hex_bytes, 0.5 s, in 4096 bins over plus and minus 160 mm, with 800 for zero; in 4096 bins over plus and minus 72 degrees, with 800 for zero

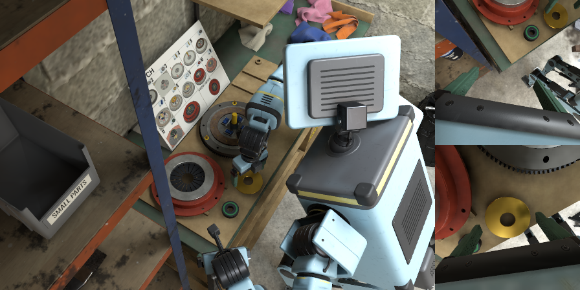R 105 1176 695, 0 100 0, 81 0 59, 108. L 11 1083 381, -9 88 47, 98 0 19, 110. Base. Camera 1237, 0 82 57, 100 0 0

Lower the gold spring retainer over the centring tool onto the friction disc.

7C77F48338008007F204B800800800800800800000800800800
